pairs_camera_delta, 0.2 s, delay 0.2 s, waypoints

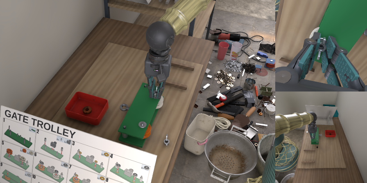R 65 -5 1090, -1 70 71, -98 -15 14, 15. Camera 875, 1 -70 -72

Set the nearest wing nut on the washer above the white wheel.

position x=+0 y=-1 z=+0 rotation rx=+0.0 ry=+0.1 rz=+0.1 grip=+35
